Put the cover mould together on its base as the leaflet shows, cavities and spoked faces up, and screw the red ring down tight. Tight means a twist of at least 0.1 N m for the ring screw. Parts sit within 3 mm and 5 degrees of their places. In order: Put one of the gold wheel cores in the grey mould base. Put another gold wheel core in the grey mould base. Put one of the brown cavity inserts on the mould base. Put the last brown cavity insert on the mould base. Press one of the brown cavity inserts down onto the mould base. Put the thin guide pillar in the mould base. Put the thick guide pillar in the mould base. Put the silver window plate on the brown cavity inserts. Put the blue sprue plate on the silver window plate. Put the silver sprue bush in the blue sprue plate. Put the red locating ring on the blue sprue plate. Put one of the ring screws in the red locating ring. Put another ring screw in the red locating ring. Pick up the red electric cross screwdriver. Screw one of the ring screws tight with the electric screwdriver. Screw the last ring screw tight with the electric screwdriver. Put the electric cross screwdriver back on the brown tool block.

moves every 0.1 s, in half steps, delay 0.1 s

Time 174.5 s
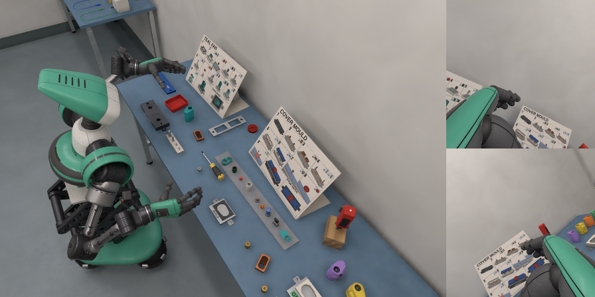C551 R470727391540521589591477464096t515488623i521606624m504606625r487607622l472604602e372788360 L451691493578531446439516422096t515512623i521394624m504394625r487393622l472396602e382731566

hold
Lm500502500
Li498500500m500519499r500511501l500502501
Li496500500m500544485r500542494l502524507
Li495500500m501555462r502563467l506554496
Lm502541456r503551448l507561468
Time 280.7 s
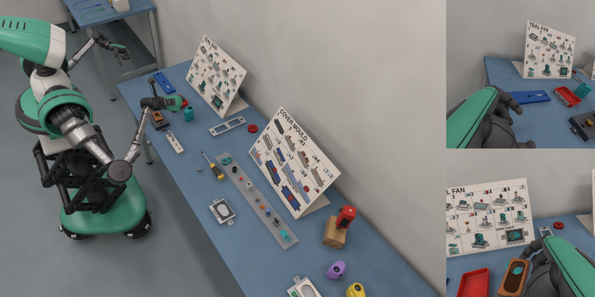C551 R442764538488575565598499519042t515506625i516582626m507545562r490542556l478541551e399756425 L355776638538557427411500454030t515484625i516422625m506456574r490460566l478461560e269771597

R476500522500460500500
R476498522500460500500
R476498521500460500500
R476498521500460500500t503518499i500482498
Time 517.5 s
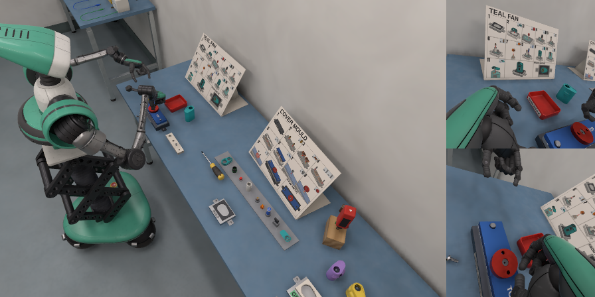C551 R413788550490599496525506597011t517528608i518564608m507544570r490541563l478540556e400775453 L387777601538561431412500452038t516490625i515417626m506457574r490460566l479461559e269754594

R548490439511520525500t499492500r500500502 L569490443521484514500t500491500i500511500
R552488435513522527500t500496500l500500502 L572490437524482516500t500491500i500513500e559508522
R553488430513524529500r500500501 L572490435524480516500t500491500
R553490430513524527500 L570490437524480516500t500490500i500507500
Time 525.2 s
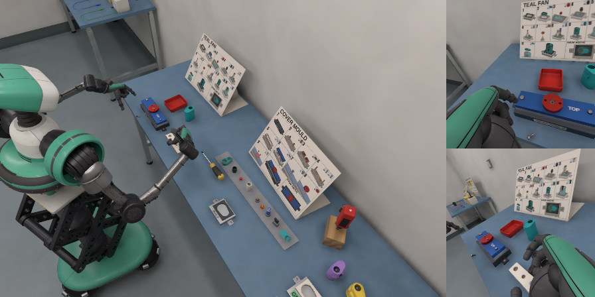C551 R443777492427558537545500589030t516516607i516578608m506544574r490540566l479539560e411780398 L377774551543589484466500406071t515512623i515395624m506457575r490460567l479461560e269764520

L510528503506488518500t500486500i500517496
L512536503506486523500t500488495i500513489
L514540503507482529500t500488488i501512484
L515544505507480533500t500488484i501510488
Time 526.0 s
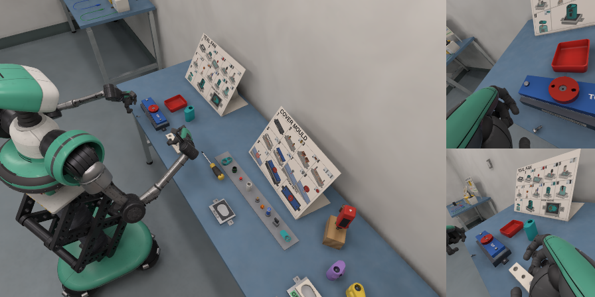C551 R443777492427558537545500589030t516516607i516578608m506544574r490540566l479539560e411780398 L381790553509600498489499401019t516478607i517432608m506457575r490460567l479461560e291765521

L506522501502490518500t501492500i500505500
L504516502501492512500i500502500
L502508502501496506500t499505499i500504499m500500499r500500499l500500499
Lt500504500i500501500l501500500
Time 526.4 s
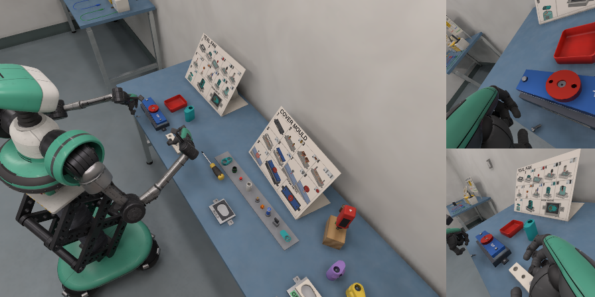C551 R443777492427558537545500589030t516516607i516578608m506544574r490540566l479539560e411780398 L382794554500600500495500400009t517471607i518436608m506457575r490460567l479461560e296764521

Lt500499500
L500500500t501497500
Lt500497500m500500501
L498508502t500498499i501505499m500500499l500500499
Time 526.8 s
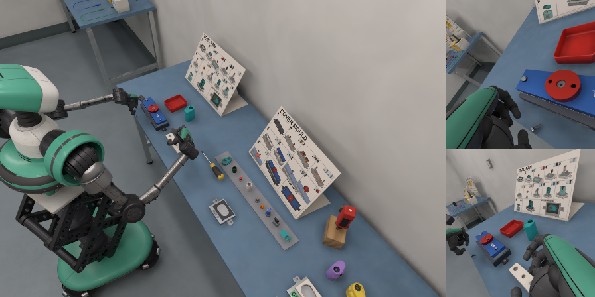C551 R443777492427558537545500589030t516516607i516578608m506544574r490540566l479539560e411780398 L382794554500600500495500400010t517472606i518437608m507457574r490460566l479461560e297764521

L497522506t500496500i500503500m500500501l499500500
L495536509500498500500t500496499i500503499m500500499
L495544509t500499500i500499500m500500501
L497542506t500500499i500502499l501500500e494504497
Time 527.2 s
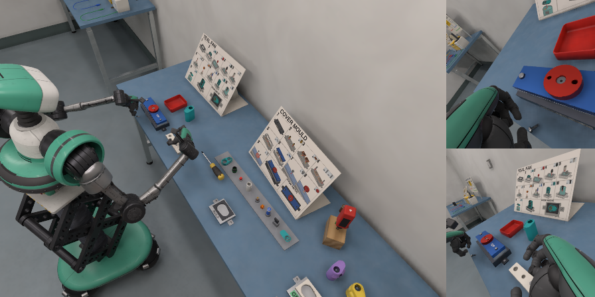C551 R443777492427558537545500589030t516516607i516578608m506544574r490540566l479539560e411780398 L382800555500600500495500400004t517468606i518440607m507457574r490460566l478461560e296766520

L496534502t501497498i501505498m500500498r500500498l501500498
L498522500t500500501i500500501m500499500r500500501l501500500
L500512498t500497500i500501500m500500499r500500499l500500499
Lt499501501i499497501m500500502r500500501l500500501
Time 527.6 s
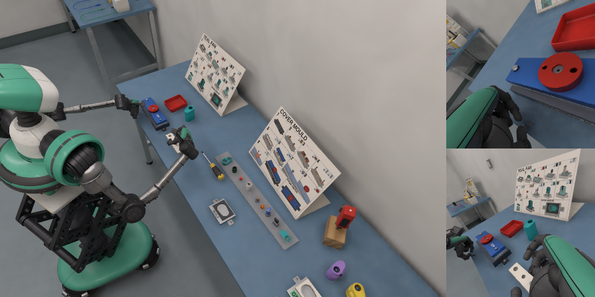C551 R443777492427558537545500589030t516516607i516578608m506544574r490540566l479539560e411780398 L381805556500600500495500400003t518467606i518441607m507456573r490460566l479461559e295766519

Lt500500501
Lt500501501
Lt500503500i499497500
L502498500i500497500
L504496500t500502500
L502498500500498502500
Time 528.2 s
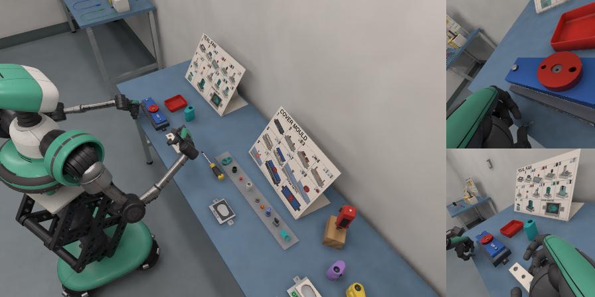C551 R443777492427558537545500589030t516516607i516578608m506544574r490540566l479539560e411780398 L381805556500600500495500400006t517469606i518438607m507457575r490460566l479461559e295766519

hold
L500504500
L500506502
L500508500
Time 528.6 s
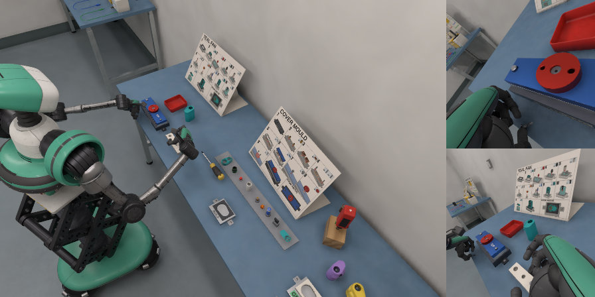C551 R443777492427558537545500589030t516516607i516578608m506544574r490540566l479539560e411780398 L382806556499600500496500400007t517469606i518437607m507457575r490460566l479461559e296766519

L500508500
L500506500
hold
hold
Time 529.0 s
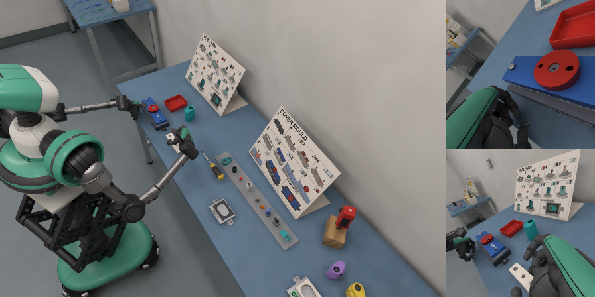C551 R443777492427558537545500589030t516516607i516578608m506544574r490540566l479539560e411780398 L382807556499600500496500400007t517469606i518437607m507457575r490460566l479461559e296766519

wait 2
L498502500
L498504500
L500506500
L500504500
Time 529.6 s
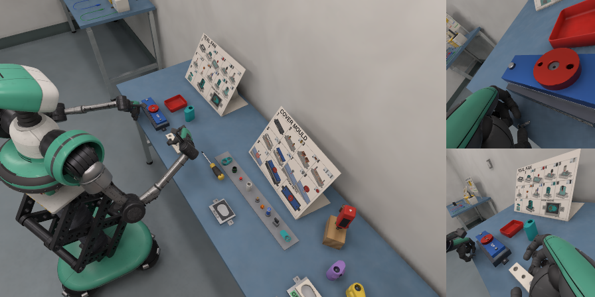C551 R443777492427558537545500589030t516516607i516578608m506544574r490540566l479539560e411780398 L382808556499600500496500400007t517469606i518437607m507457575r490460566l479461559e296767518

L500504498
hold
L500502500
hold
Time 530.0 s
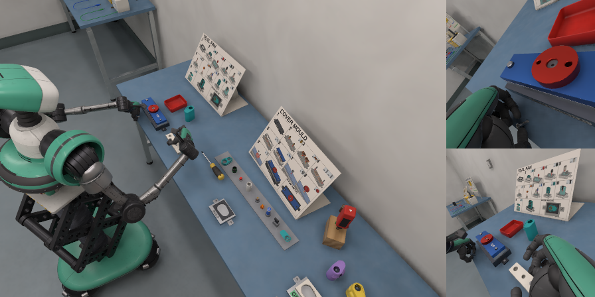C551 R443777492427558537545500589030t516516607i516578608m506544574r490540566l479539560e411780398 L382809556499600500496500400007t517469606i518437607m507457575r490460566l479461559e296767518

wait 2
Lt500495500i500504500
hold
Li500505500
Li500505500
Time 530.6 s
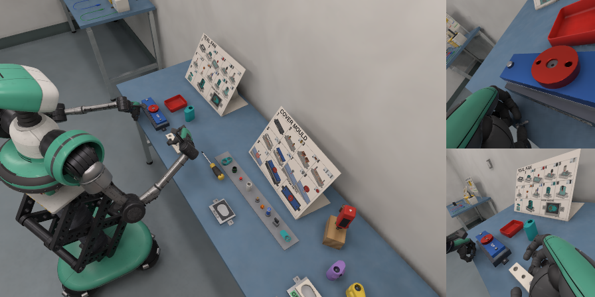C551 R443777492427558537545500589030t516516607i516578608m506544574r490540566l479539560e411780398 L382809556499600500496500400002t517465606i518440608m507457575r490460566l479461559e296767518

Lt500499500i501505500
Lt500499500i501505500
Lt500498500i501505500
L500502500t500497500
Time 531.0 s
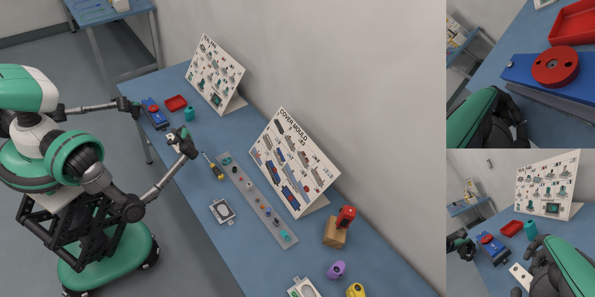C551 R443777492427558537545500589030t516516607i516578608m506544574r490540566l479539560e411780398 L382809556499600500496500400000t517464606i519445608m507457575r490460566l479461559e296767518

L500504500t500501499i500501499
L500506498t500498498i500502498m500500497r500500498l500500498
Lr500500497
L500506498500502500500t500496498i500503499m500500497l501500497
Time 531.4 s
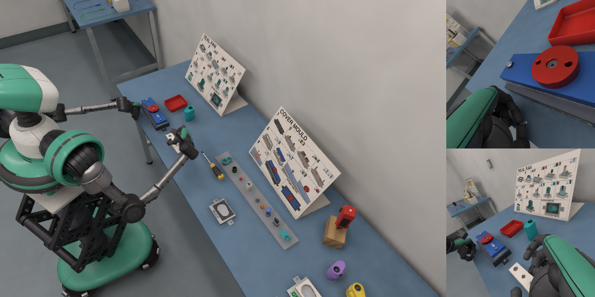C551 R443777492427558537545500589030t516516607i516578608m506544574r490540566l479539560e411780398 L382809556500600500496500400000t517464606i519447607m507457574r490460565l479461559e296767518

L498506498m500500497r500500497
Lt501497499m500500497r500500497l501499498
Lm500500497l500500498
Lm500500497r500500497l500500498
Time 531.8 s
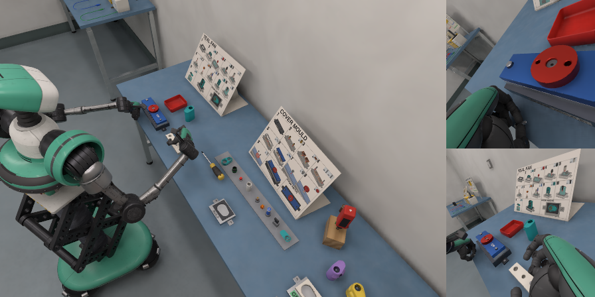C551 R443777492427558537545500589030t516516607i516578608m506544574r490540566l479539560e411780398 L382809556500600501496500400000t517463605i519447607m507456570r490460562l479461556e296767518

Lm500500497r500499498l500500498
hold
L500504498m500499498r500499499l500499499
hold
Lr499499499l500499499
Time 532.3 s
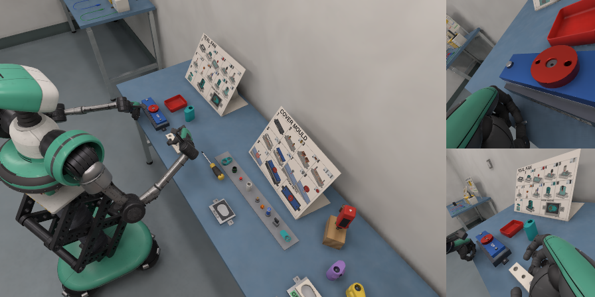C551 R443777492427558537545500589030t516516607i516578608m506544574r490540566l479539560e411780398 L382809556500600500496500400000t518463606i519447607m507455565r490459558l478459553e296767518

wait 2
L500500498
L500498498
L500494498
L504488500t500498499r500499500
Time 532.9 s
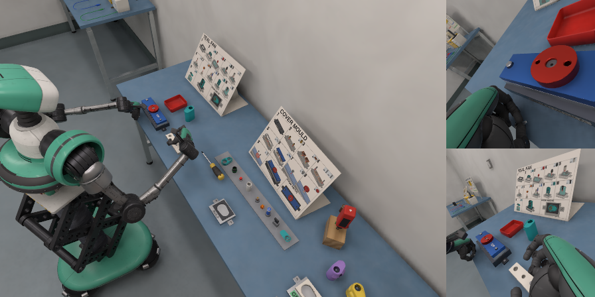C551 R443777492427558537545500589030t516516607i516578608m506544574r490540566l479539560e411780398 L382809556500600500496500400000t518463606i519447607m507455565r490458558l478459552e296767518

L508484499t500499500i500502500m500500501r500500501l501500501
L510482499m500501502
L512484499r500500502l500501502
L512484501t500497499i501503498
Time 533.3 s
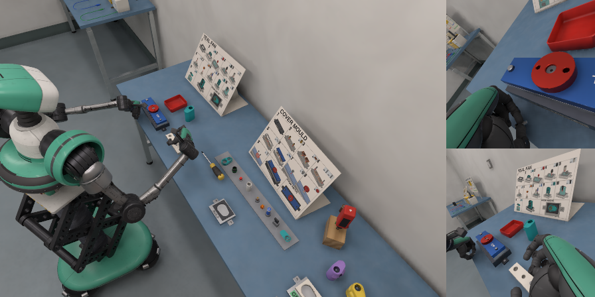C551 R443777492427558537545500589030t516516607i516578608m506544574r490540566l479539560e411780398 L383806556500600500496500400000t518463606i519448608m507456566r490458559l479459553e297766518

L508490499
hold
hold
hold
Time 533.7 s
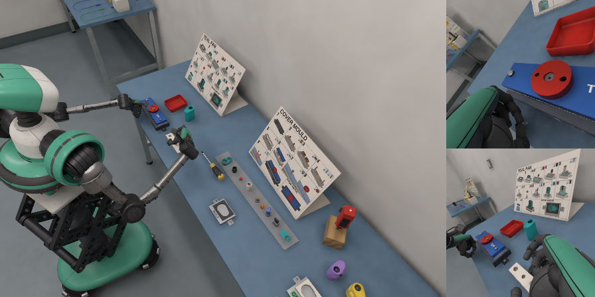C551 R443777492427558537545500589030t516516607i516578608m506544574r490540566l479539560e411780398 L385804556500600500496500400000t517463606i520448608m507456567r490458560l478460555e299766519

R500500504500498500500 L502484502500506502500
R503500510500496500500 L508466503501512506500
R504498516500496500500 L513448507503520510500
R506498518500494500500 L517444504503526514500
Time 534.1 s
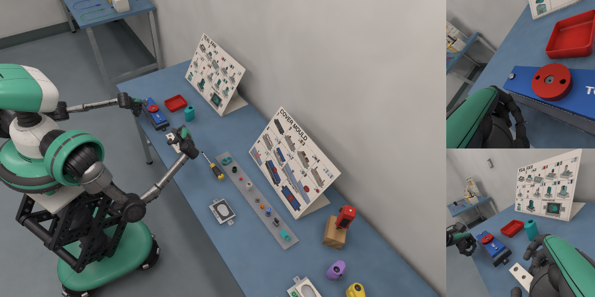C551 R443777493427558536544500590030t516516607i516578608m506544574r490540566l479539560e412780399 L385801556498600501492500400000t517463606i520448608m507456567r490458560l478460555e299764520

R504500520500494500500 L517446504506528518500
R506500523500492500500 L517454504508530519500
R507500527500492500500 L517464504510530519500
R507498529500490498500 L517470504512530519500
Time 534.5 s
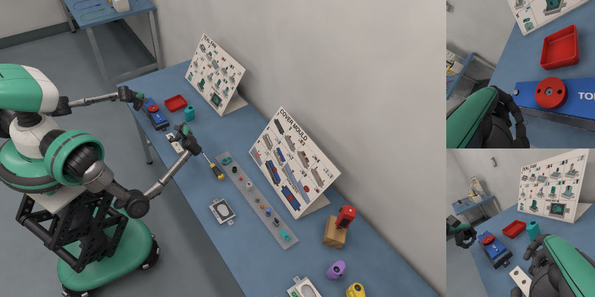C551 R444777497425557533540500591030t516516607i516578608m506544574r490540566l479539560e415778403 L388791557487599506473502404000t517463606i520448608m507456567r490458560l478460555e303759523

R507500531500490500500 L516476502512528519500
R509500533500490500500 L516478502512528519500e512474515
R510500537500490500500 L516482502514528519500
R510500539500488498500 L515484505514528519500
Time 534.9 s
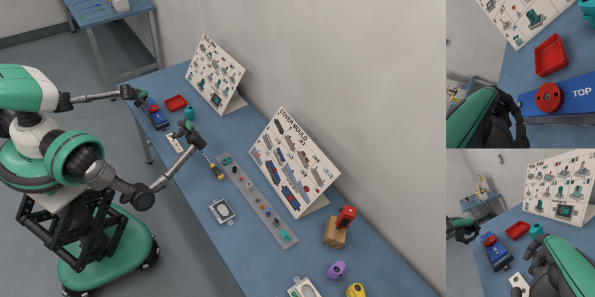C551 R446777503423557527534500594030t516516607i516578608m506544574r490540566l479539560e420776410 L391786558476595518453505412000t517463606i520448608m507456567r490458560l478460555e306754526

R508498539500488498500 L514486503514528519500
R508500535500488500500 L512486503514526519500
R507500533500490500500 L512488501514526517500
R509500533500490500500 L512488501516528517500
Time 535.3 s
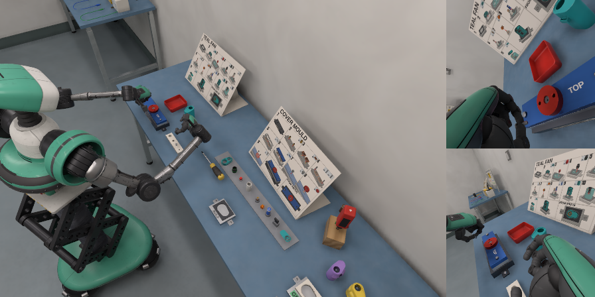C551 R448777510421557521525500597030t516516607i516578608m506544574r490540566l479539560e424771419 L394782559469589533436506423000t517463606i520448608m507456567r490458560l478460555e308751527

R509498531500490498500 L512490501518528514500
R507498529500492498500 L510490501518528514500
R507500527502492498500 L510492501517530512500
R505500526502492500500 L508494499517530512500
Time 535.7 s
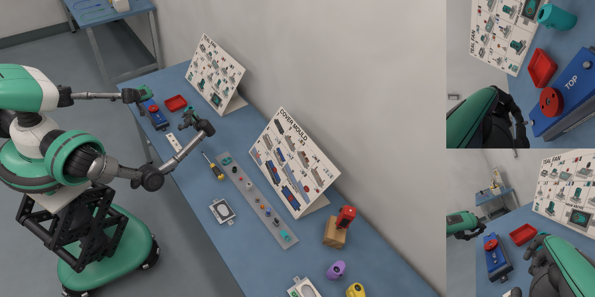C551 R450777516419557515519500598030t516516607i516578608m506544574r490540566l479539560e428766427 L396780560468581550422507438000t517463606i520448608m507456567r490458560l478460555e308748529

R505500526500492500500 L508496501519530510500
R504498524500494498500 L508496499519530508500
R506498521500494498500 L506498499521530506500e477488510
R506498518500494500500 L506498499521528506500
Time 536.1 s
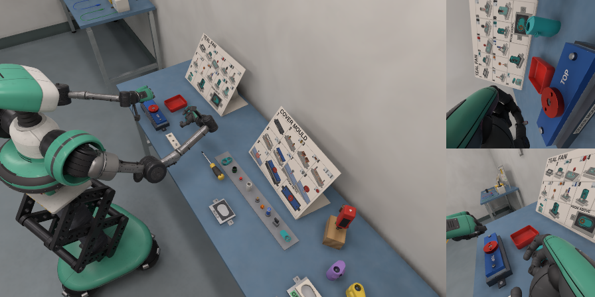C551 R451778521419557511513500599030t516516607i516578608m506544574r490540566l479539560e429761434 L398779561474571566410508457000t517463606i520448608m507456567r490458560l478460555e304747531

R504498518500496500500 L504500500521528506500
R504500516500496500500 L504502500520530504500
R503500514500496498500 L504502502520530502500
R503498512500496498500 L504502502520530502500
